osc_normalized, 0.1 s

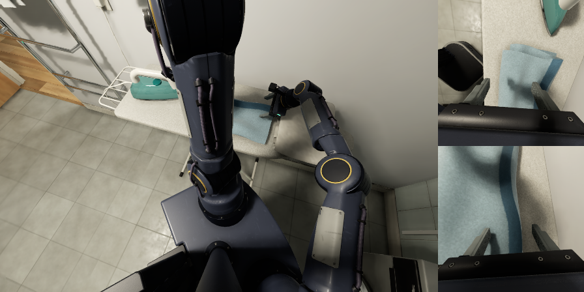R 420 418 942, -17 54 -82, 67 68 31, 80. L 144 506 1035, 9 8 -99, 70 70 12, 80. Camera 1 58 1583, 20 39 -90, 89 -46 0

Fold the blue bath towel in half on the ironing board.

[-0.017, -0.017, 0.111, -0.011, -0.010, -0.011, -0.44, 0.000, 0.000, 0.000, 0.000, 0.000, 0.000, -0.45]
